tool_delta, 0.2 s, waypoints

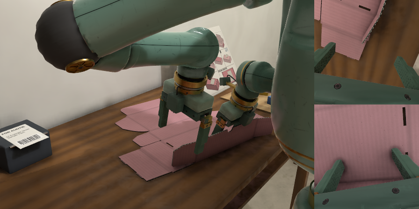R 194 446 847, -24 93 27, 75 0 67, 89. L 52 355 678, -12 98 13, 65 17 -74, 110. Base. Camera 463, 0 38 92, 100 0 0

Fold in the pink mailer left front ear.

R494499511500498499501 L504477508504501504500
